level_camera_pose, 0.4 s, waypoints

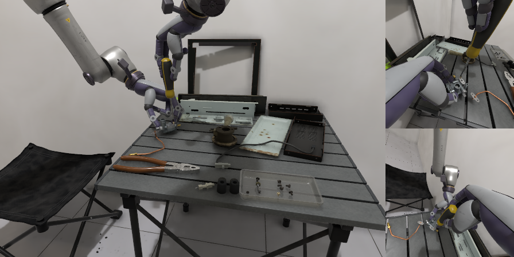R -61 143 670, -8 100 4, -58 -8 81, 13, tips 13 37 136, 24 69 138, 6 64 137, -11 28 71. L -82 296 710, 19 78 -60, -95 -1 -31, 30, tips 18 -29 136, 24 -73 137, 6 -78 137, -11 -28 70. Camera 320, 0 40 91, 100 1 0
R485536418492600504442492581013t500500500i500500500m500500500r500500500 L479574428519578440405499469030t500500500i500500500m500500500r500500500

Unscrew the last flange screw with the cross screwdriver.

R485534418492600504441492581000t504519494i499481493m500497499 L479575427519578441405500470015t494483495i501504499m499516494
